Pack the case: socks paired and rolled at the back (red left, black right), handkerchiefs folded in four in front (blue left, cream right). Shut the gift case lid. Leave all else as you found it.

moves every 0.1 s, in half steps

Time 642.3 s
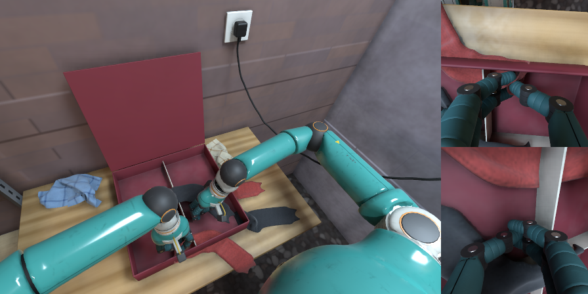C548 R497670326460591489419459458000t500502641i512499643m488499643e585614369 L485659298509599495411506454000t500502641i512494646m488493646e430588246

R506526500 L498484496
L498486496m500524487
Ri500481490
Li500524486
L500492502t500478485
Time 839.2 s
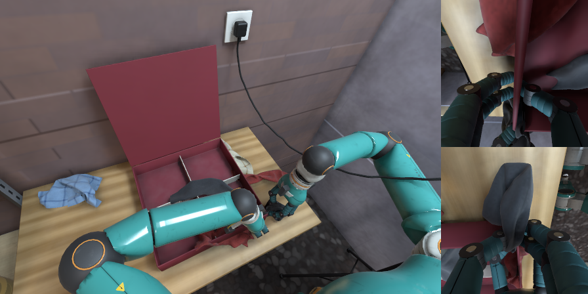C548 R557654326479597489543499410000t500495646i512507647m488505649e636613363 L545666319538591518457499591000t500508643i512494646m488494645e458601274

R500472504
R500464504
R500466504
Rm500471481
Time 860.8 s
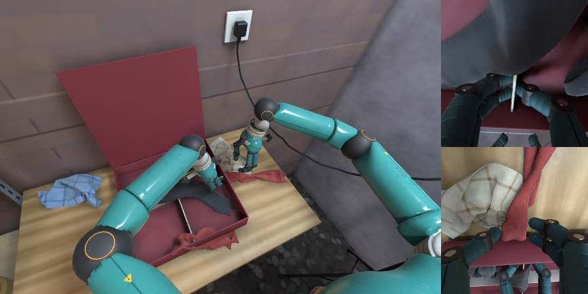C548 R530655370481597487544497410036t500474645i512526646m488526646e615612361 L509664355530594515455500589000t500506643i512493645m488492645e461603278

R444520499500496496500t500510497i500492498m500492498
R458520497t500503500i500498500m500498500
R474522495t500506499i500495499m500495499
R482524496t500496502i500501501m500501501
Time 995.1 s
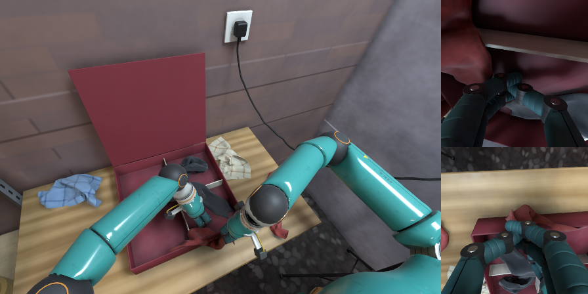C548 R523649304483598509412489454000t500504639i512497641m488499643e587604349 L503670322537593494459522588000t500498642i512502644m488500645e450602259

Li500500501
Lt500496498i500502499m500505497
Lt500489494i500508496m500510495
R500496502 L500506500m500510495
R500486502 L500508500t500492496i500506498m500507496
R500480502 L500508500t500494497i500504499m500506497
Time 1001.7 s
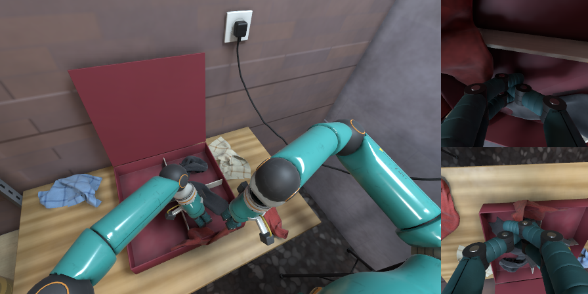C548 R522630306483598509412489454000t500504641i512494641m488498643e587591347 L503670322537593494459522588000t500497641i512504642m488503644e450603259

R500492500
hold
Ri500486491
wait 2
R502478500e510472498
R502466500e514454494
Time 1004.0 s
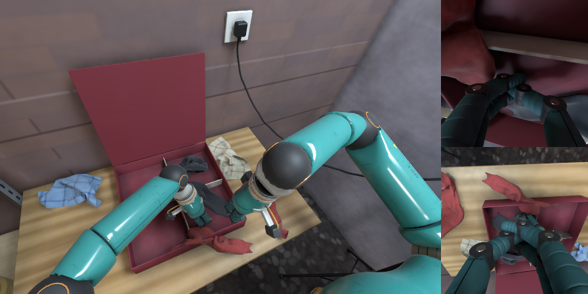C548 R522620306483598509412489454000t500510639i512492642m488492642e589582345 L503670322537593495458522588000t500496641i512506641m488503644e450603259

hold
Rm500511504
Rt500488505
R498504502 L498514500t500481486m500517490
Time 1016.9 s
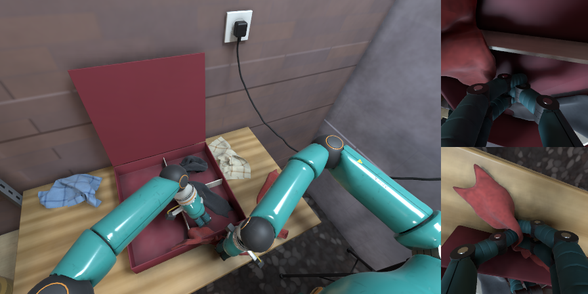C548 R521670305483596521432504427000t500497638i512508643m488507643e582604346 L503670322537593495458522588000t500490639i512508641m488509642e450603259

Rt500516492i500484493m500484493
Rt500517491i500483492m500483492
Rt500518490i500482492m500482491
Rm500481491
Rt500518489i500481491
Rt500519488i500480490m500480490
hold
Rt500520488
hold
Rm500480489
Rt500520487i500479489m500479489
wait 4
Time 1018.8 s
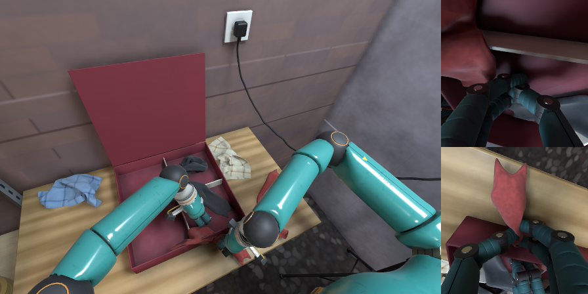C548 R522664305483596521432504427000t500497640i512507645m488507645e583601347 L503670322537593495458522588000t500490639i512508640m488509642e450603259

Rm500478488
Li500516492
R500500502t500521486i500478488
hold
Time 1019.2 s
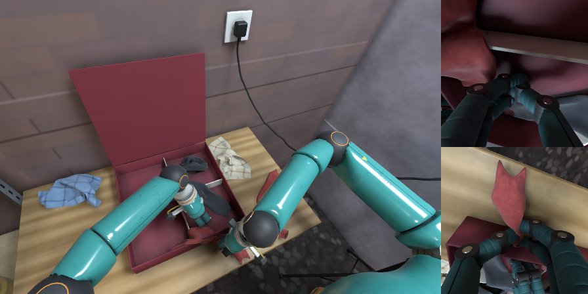C548 R522664305483596521432504427000t500498641i512507645m488507645e583601347 L503670322537593495458522588000t500490639i512508641m488509642e450603259

hold
R500480506e504480500 L496520502
R502464510 L496522502
R500474508
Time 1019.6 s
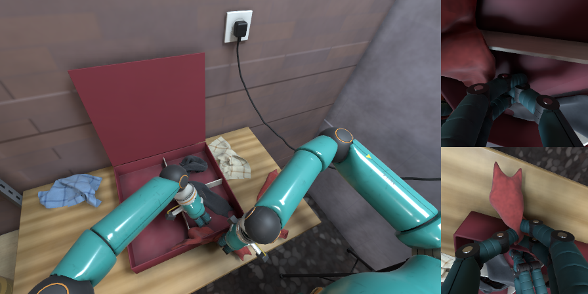C548 R522659306483596521432504427000t500498640i512507645m488508646e584598347 L503670322537593495458521588000t500490639i512508641m488509642e450603259

R500490504
Rm500476486 L496522500
Lt500515506i500488506m500487505
hold
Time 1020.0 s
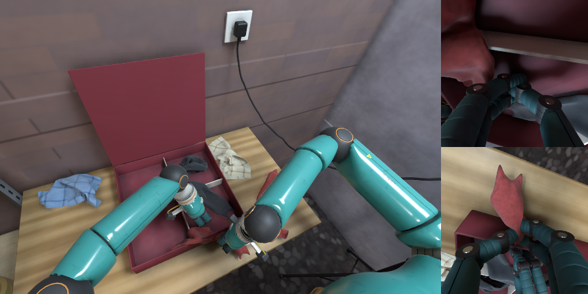C548 R522659306483596521432504427000t500498640i512507645m488508646e584597347 L503670322537593495458521588000t500493640i512506641m488506643e450603259

hold
Li500490506
R502490502
R500480504 L498522496
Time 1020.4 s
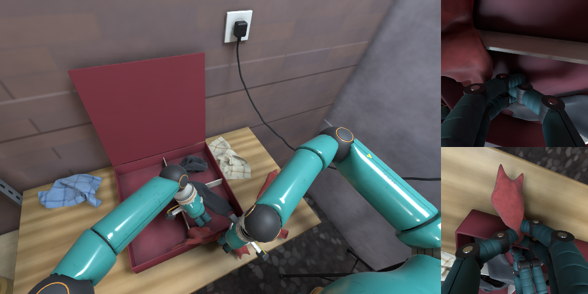C548 R522659306484596521432504427000t500498640i512507645m488508646e584597347 L503670322537593495458521589000t500494640i512506640m488506643e450603259

R500472506
R500480504 L498522498
Lt500479485i500518492m500519489
Rm500474485
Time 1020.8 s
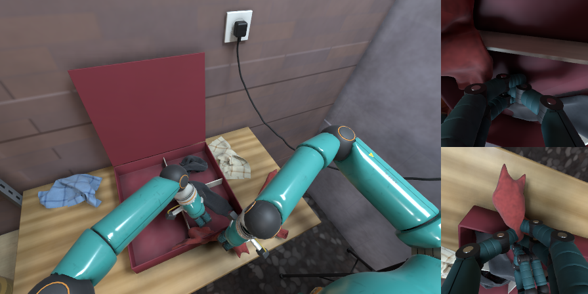C548 R522657307484597520432504427000t500498640i512507645m488509647e585596347 L504670322537593495459521589000t500491639i512507639m488508642e450603259

Lt500481487m500517490
Lt500483488
Li500515493m500515490
hold
hold
Lt500483487
hold
hold
Lt500483486
Li500516492
hold
hold
hold
Lt500484487
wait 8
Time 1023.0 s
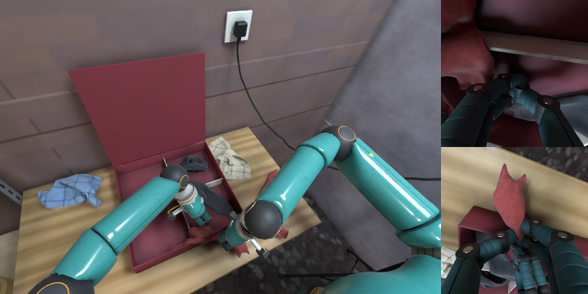C548 R522656307484597521432504427000t500498640i512507645m488509647e585596347 L504670322537593495459521588000t500490639i512508640m488509642e450603259

hold
R496476504 L496526498
R492466508
R494470506t500521486i500477488 L494526500i500515493
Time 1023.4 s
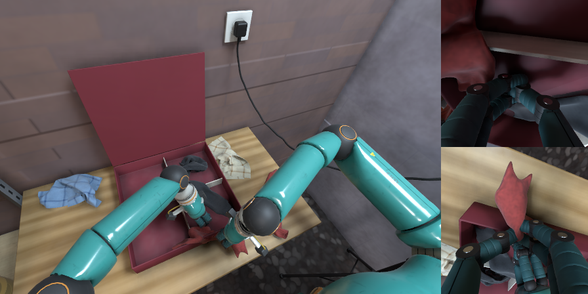C548 R521654307484597520432504426000t500499641i512507645m488510648e585595347 L504670322537593495459521589000t500490638i512508639m488509642e450603259

Lt500484488
Rm500472484
hold
Rt500521485i500476487
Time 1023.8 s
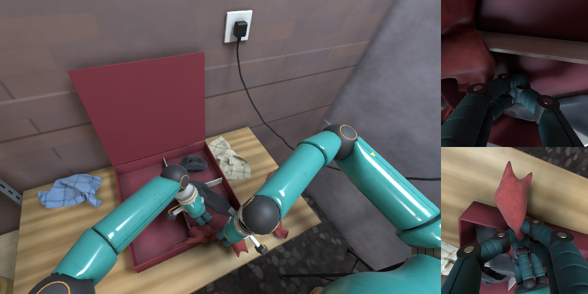C548 R520654308484597520432504427000t500499641i512507645m488510648e585595346 L504670323537593495459521589000t500490639i512508639m488509642e451603259

Lt500483487
Rm500471483
R500484500
R498482500
R496470504 L494528496
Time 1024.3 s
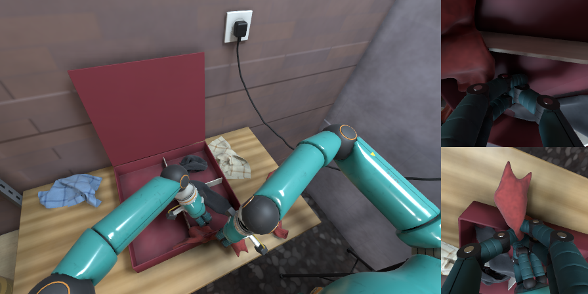C548 R520654308484597520432504427000t500499641i512507645m488510648e585595346 L504670323537593495459521589000t500490639i512508639m488509642e451603259

R494460506 L494530496
R494464504
Rt500521485i500475487
R500456498 Lt500484488
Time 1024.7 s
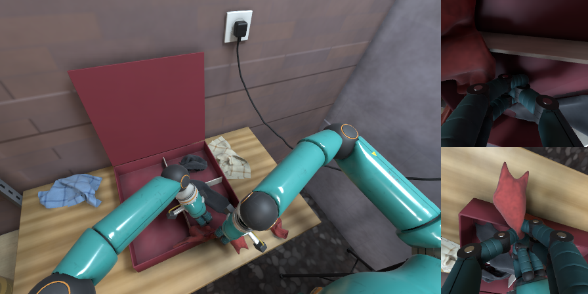C548 R519651309485597520432505427000t500499641i512507646m488511649e585594346 L504670323537593496459520589000t500490638i512509638m488509642e451603259

Rt500522485m500470482
Rm500469481
Ri500474486m500468481 Li500513495
Lt500484487
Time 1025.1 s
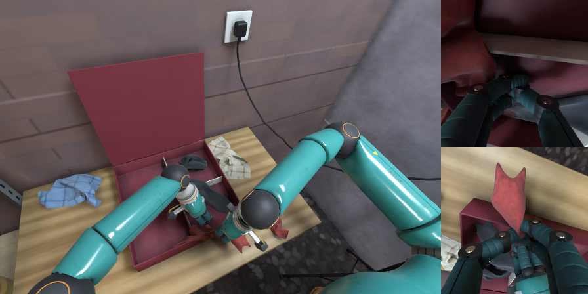C548 R520649309485597520432505427000t500500641i512508646m488512650e585592346 L504670323537593496459520589000t500490639i512510638m488509642e451603259

Rt500522484
hold
R498464500i500473485m500467480
R494452502 L490536492
R494452502t500523484 L490538492
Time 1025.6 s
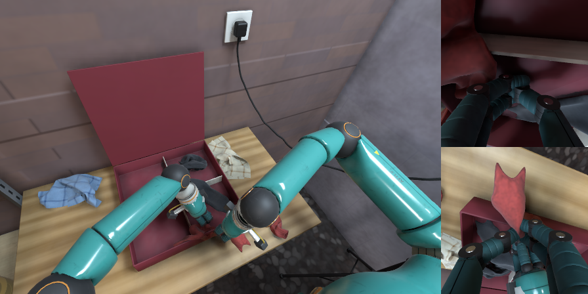C548 R519647309485597520432505427000t500500642i512508647m488513650e584592346 L505669323537593496459520589000t500490638i512511636m488509642e451603259

Li500512497
R498468500 Lt500484488
Rm500471483
hold
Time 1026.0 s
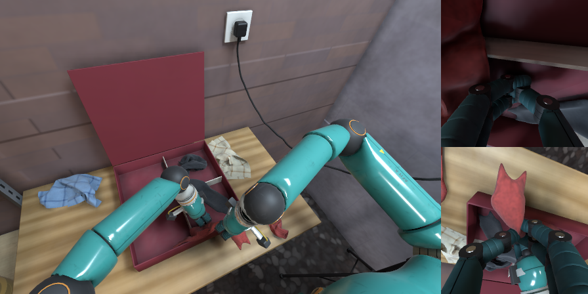C548 R519642309483596521432504427000t500500641i512507646m488509648e585589345 L504671323536593496458520589000t500490638i512512636m488510641e450603259

hold
hold
hold
hold
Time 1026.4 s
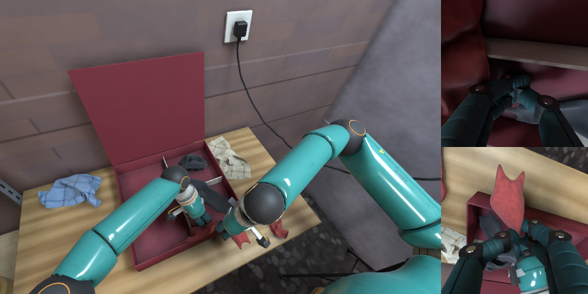C548 R519642309483596521432504427000t500500641i512507646m488509648e585589345 L504671323536593496458520589000t500490639i512512636m488509641e450603259

hold
hold
hold
hold
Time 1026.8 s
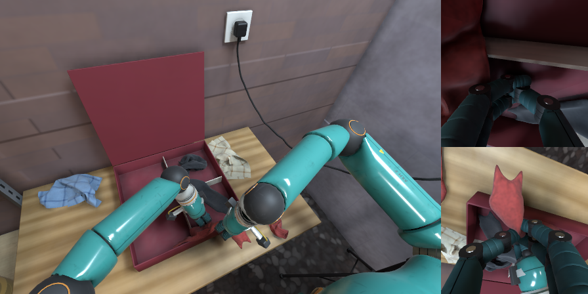C548 R519643309483596521432504427000t500500641i512507646m488509648e585589345 L504671323536593496458520589000t500490639i512512636m488510641e450603259

hold
hold
hold
hold
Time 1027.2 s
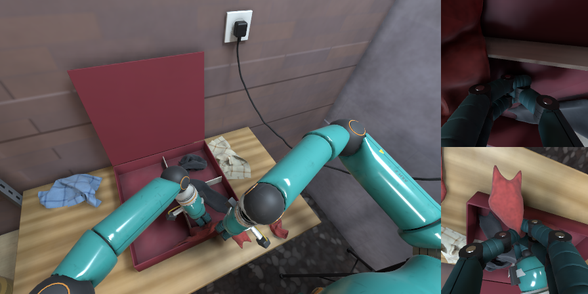C548 R519643309483596521432504427000t500500641i512507646m488509648e585589345 L504671323536593496458520589000t500490639i512512636m488509641e450603259

hold
hold
hold
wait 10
R500480502 L496518496
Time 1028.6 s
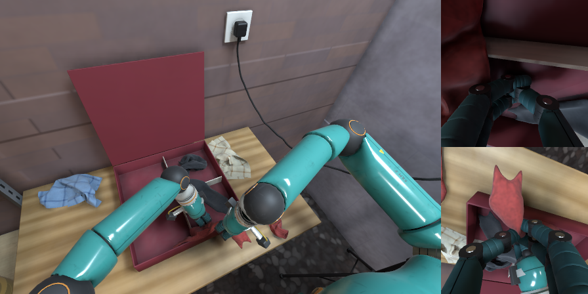C548 R519643309483596521432504427000t500500641i512507646m488509648e585589345 L504671323536593496458520589000t500490639i512512636m488509641e450603259

R500460500t500518488i500477488m500474486 L496510496t500488491i500507499m500511493
R500460500t500514491i500480490m500478488 L496500496t500492494i500504501m500508495
R500466498500498498500t500512494i500483492m500480490 L496488496t500494496i500502502m500506497
R502446498502488498500t500510495i500484493m500482491e508466492 L488460498t500494497i500501501m500504498
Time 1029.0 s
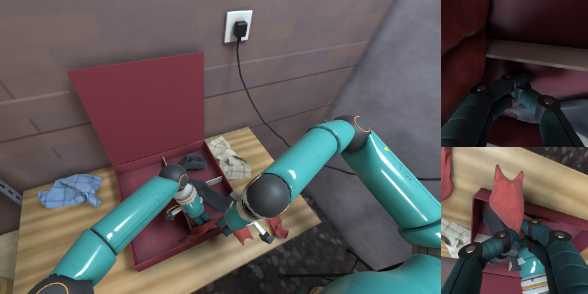C548 R519634309484596521433504426000t500500641i512507647m488509648e586585344 L503670322536593494458522588000t500491640i512511640m488509642e450603258

R504424500504476496500t500509496i500486494m500483492e512456490 L480432502t500495497i500501500m500503498
R504416500504470496500t500508496m500484492e512458490 L476420503t500495497i500501500m500503498
R502422502502468496500t500507496i500487494e510466490 L474422501500500500500t500496498i500500501m500503498
R506436506502470496500t500507497m500485493 L472434495504500504500t500503500i500493502m500496500
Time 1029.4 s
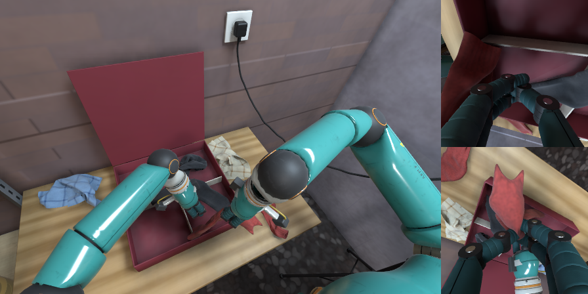C548 R520619308482596520447507416000t500499642i512507647m488509648e588576342 L499656322537593495458522588000t500492640i512510641m488508643e450597255

R514448506504472496500i500488495 L472446489510500508500t500507503i500491503m500493502e497472470
R516452504504472496500t500506497m500486493 L472450485512498508500t500519505i500480505m500481504e495470460
R516454504504472496500 L472450483510498508500t500516506i500486506m500489505
R516456504504472496500 L472448485510498510500t500520506i500479506m500481504
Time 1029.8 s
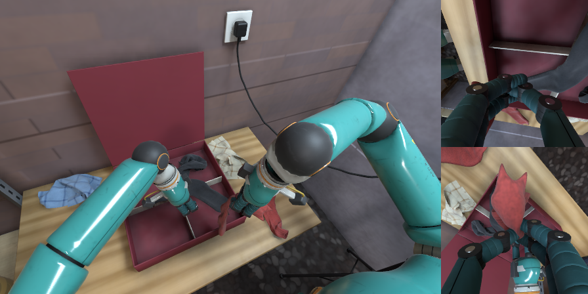C548 R522607310481596518467511406000t500499642i512507647m488509648e592572342 L492643320532595502457513589000t500493639i512508640m488505642e449591248

R518456504504472496500i500489495 L472450485510498510500t500517509i500486507m500489505
R518456506504472496500t500506498e524474497 L474448485512498510500t500524508i500477507m500480505
R516458506504474498500e530466495 L474452485510498508500t500531508i500474507m500474506
R512474504502484498500e520478496 L484470492506500506500t500539508i500467507m500467506
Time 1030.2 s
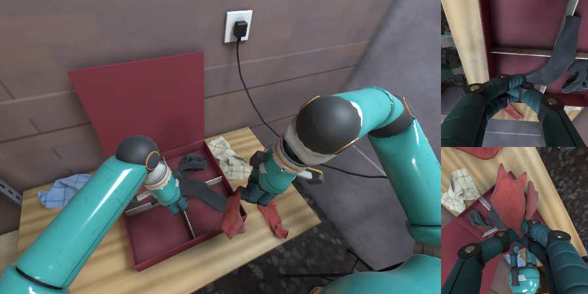C548 R526598311479596517488514402000t500499642i512507647m488509648e596567341 L486632317524596510455502589000t500495639i512506640m488504641e449588240

Lt500541507i500462507m500461506
Lt500538503i500462505m500463503
R498502500 L500500500t500522498i500472501m500475500
Lt500513498
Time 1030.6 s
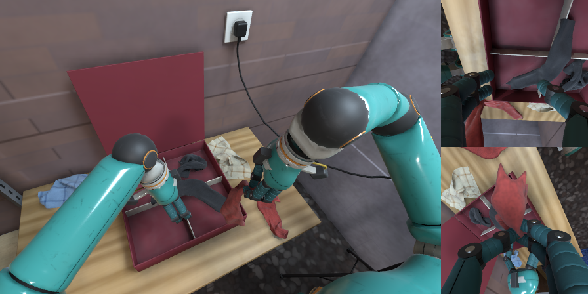C548 R527596311479596516492515401000t500499642i512507647m488509648e597566341 L485630316523597511455500589066t500543646i512461648m488458647e449587240

Li500491499
hold
hold
hold
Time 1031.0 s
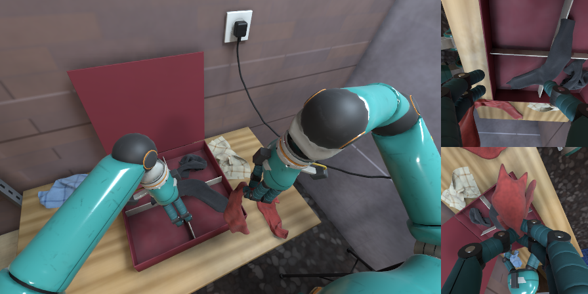C548 R527596311479596516492515401000t500499642i512507647m488509648e597566341 L485629316523597511455500589079t500549645i512453647m488453647e449587240

hold
hold
hold
hold
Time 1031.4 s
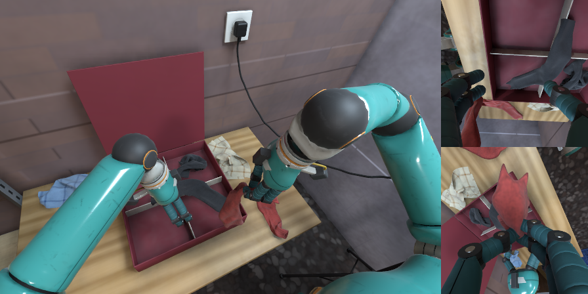C548 R527596311479596516492515401000t500499642i512507647m488509648e597566341 L485630316523597511455500589079t500549645i512452647m488453647e449587240

hold
hold
hold
hold
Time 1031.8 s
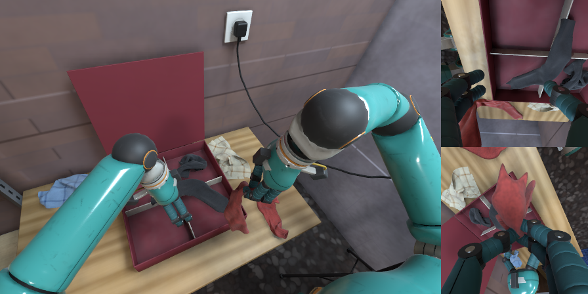C548 R527596311479596516492515401000t500499642i512507647m488509648e597566341 L485630316523597511455500589079t500549645i512452647m488453647e449587240

hold
hold
hold
hold
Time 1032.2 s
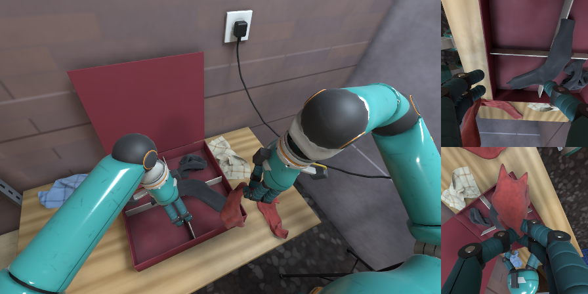C548 R527596311479596516492515401000t500499642i512507647m488509648e597566341 L485630316523597511455500589079t500549645i512452647m488453647e449587240

hold
hold
hold
hold
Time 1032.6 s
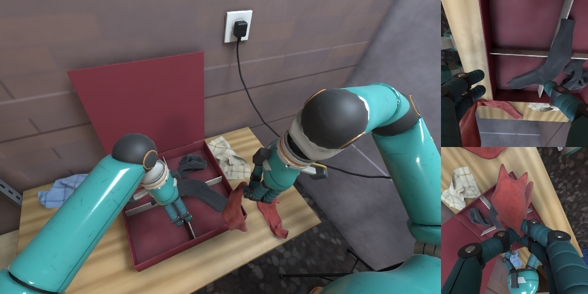C548 R527596311479596516492515401000t500499642i512507647m488509648e597566341 L485630316523597511455500589079t500549645i512452647m488453647e449587240

hold
hold
hold
hold
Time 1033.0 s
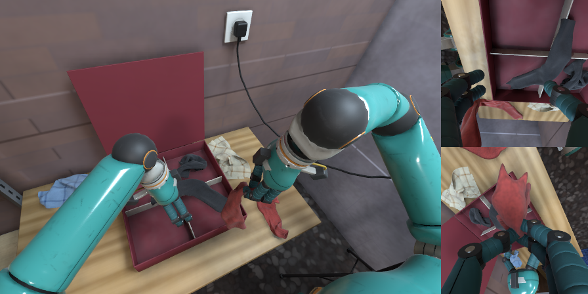C548 R527596311479596516492515401000t500499642i512507647m488509648e597566341 L485630316523597511455500589079t500549645i512452647m488453647e449587240

hold
hold
hold
hold
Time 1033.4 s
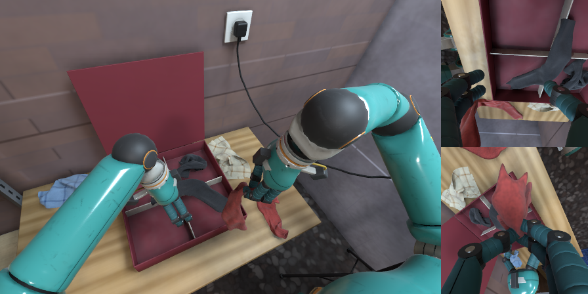C548 R527596311479596516492515401000t500499642i512507647m488509648e597566341 L485630316523597511455500589079t500549645i512452647m488453647e449587240

hold
hold
hold
hold
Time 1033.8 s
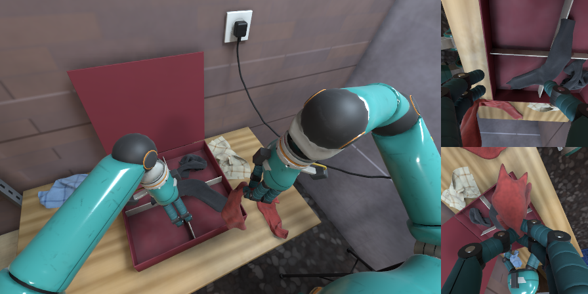C548 R527596311479596516492515401000t500499642i512507647m488509648e597566341 L485630316523597511455500589079t500549645i512452647m488453647e449587240

hold
hold
hold
hold
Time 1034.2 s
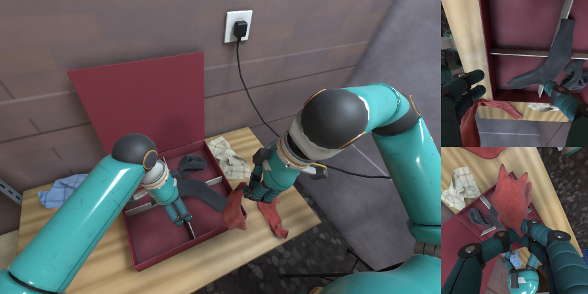C548 R527596311479596516492515401000t500499642i512507647m488509648e597566341 L485630316523597511455500589079t500549645i512452647m488453647e449587240

hold
hold
hold
hold
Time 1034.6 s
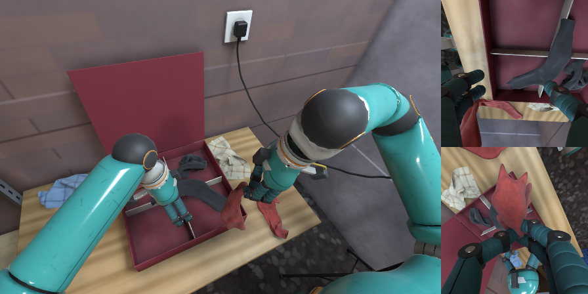C548 R527596311479596516492515401000t500499642i512507647m488509648e597566341 L485630316523597511455500589079t500549645i512452647m488453647e449587240

hold
hold
hold
hold
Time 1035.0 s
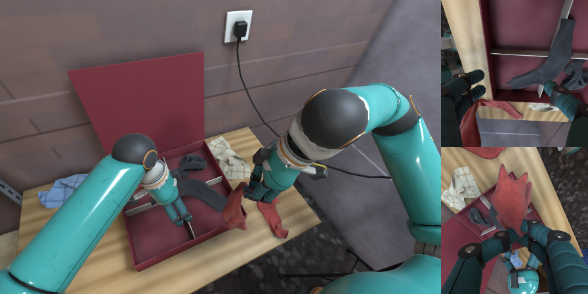C548 R527596311479596516492515401000t500499642i512507647m488509648e597566341 L485630316523597511455500589079t500549645i512452647m488453647e449587240

hold
hold
hold
R522504502502488498500 L508498496500504498500t500503500i500497500m500497500
R544510505504476496500 L516496490502510496500t500504500m500496500
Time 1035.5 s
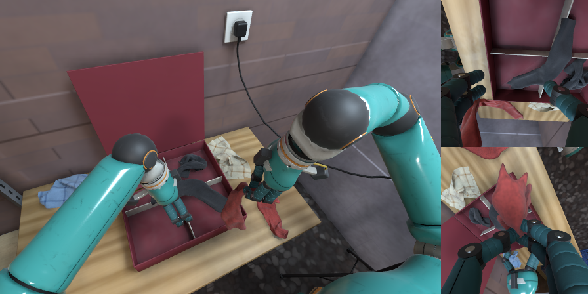C548 R529596311479596516495516401000t500499642i512507647m488509648e598566342 L485629316523597511456500590080t500549645i512452647m488452647e449587240

R554510507504470496500 L522496488502512494500t500504500i500496500m500496500
R554508507502470494500 L522498488500512494500t500503500i500497500m500497500
R554508509504472494500e550500519 L520498488500512496500t500503500i500496500m500496500
R554512509504472494500e558490515 L518498486502512496500m500497500
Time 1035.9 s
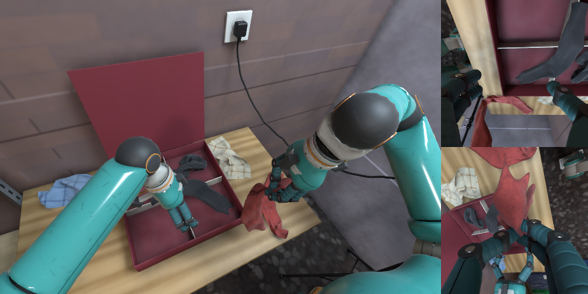C548 R540598313479597515518518403000t500499642i512507647m488509648e608568348 L490629313528596510464501593089t500554645i512448647m488448647e449588239

R554510507504472494500e552498515 L518498486502512496500t500504500i500496500m500496500
R552510505504472494500e542510515 L520498488500512496500
R552512505504472494500e540514515 L520498490500512494500t500505500i500496500m500496500
R552510505502472494500e546508511 L518496490502512494500t500503500
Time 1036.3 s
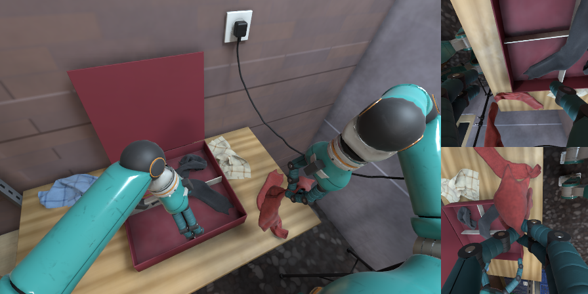C548 R552601314480597514538521410000t500499642i512507647m488509648e618570351 L494628311532594508473501596097t500558646i512444647m488444647e448588238

R552510505502472494500e548506511 L518498488502512496500t500504500i500495500m500495500
R552508507504472494500e546510509 L520498488500512496500i500497500m500497500
R552508507504472494500e550506505 L520498488500514496500t500504500i500495500m500496500
R550510507504474494500e556500499 L518498488500512496500m500497500
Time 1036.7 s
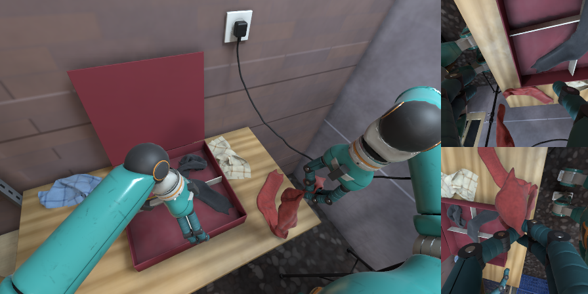C548 R564603316481597512558521421000t500499642i512507647m488509648e629571353 L499628308535593506482501598105t500562646i512439647m488439647e448588238

R532504505502484496500e536494497 L512496494502506496500
Lt500501500
hold
hold
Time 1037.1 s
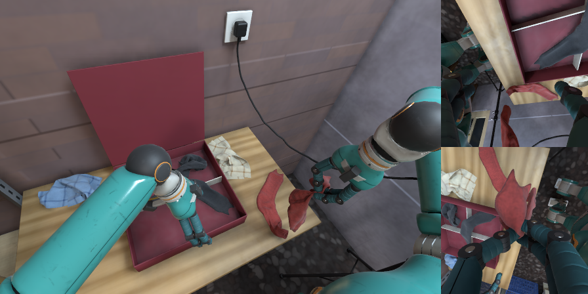C548 R568603316482598512563521426000t500499642i512507647m488509648e634571353 L500627307537593506485500599110t500564646i512437647m488437647e448587237

hold
hold
hold
hold
